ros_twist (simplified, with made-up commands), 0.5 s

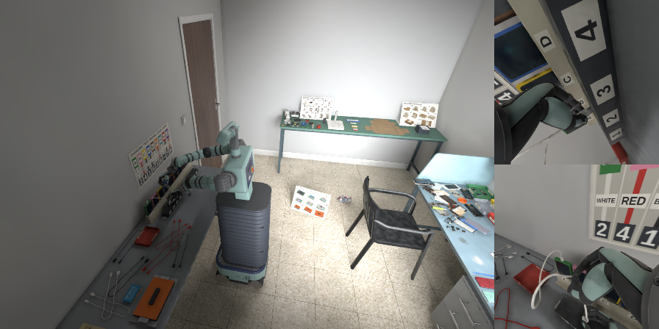R 555 133 1024, -21 69 -70, 98 19 -11, 0, tips 14 34 90, 16 45 91, 5 38 54. L 554 105 840, 7 93 -37, -100 5 -6, 2, tips 13 -32 104, 18 -46 105, 5 -46 105. Base. Camera -353 1381 2147, 18 -81 -55, -98 -21 -1

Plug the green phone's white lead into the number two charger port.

right_twist: {linear: {x: 0.000, y: 0.000, z: 0.000}, angular: {x: 0.00, y: 0.00, z: 0.00}}
right_gripper: {position: 0.000}
right_thumb: {thumb_x: 0.000, thumb_y: 0.000, thumb_z: 0.000}
right_index: {index_x: 0.000, index_y: 0.000, index_z: 0.000}
right_middle: {middle_x: 0.000, middle_y: 0.000, middle_z: 0.000}
left_twist: {linear: {x: 0.001, y: 0.002, z: 0.014}, angular: {x: 0.00, y: 0.00, z: 0.00}}
left_gripper: {position: 0.000}
left_thumb: {thumb_x: 0.000, thumb_y: 0.000, thumb_z: 0.000}
left_index: {index_x: 0.000, index_y: 0.000, index_z: 0.000}
left_middle: {middle_x: 0.000, middle_y: 0.000, middle_z: 0.000}
cmd_vel: {linear: {x: 0.000, y: 0.000}, angular: {z: 0.000}}
